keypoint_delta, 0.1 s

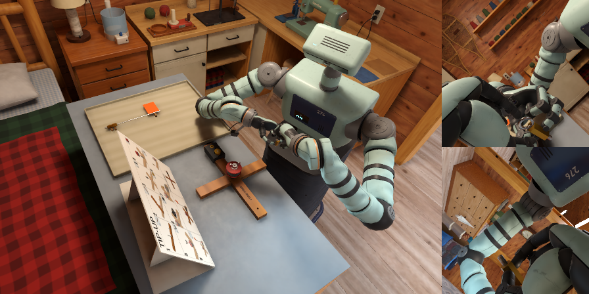R 236 685 656, 36 11 -93, 93 0 36, 2, tips 17 28 91, 16 48 92, 5 38 52. L 233 658 646, -14 90 42, 43 44 -79, 16, tips 13 -19 104, 13 -60 105, 5 -36 63. Base. Camera 913, 5 74 67, 100 -7 0

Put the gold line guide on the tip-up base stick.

R500500500504500501496500498t500511494i501490495m500500500 L499509504498499504502503496t500500500i500501500m500501500 B500500500
